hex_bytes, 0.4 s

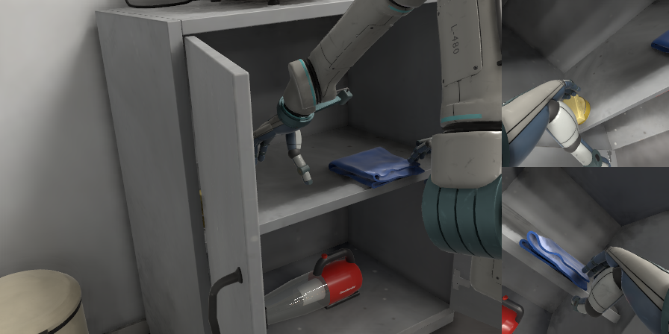R 369 474 1143, -34 75 57, -36 -67 65, 49, tips 15 16 122, 21 80 123, 4 80 123, -12 80 120, -28 82 106. L 35 376 940, 0 100 0, 61 0 -79, 93, tips 15 25 115, 22 -118 109, 4 -120 113, -13 -121 110, -29 -115 88. Camera 492, -2 36 93, 100 7 0

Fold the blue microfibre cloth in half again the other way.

8238F48C98008008007AA800800800800800800800800800800800800800800800800800800800800800000800800800800800800800800800800800800800800800
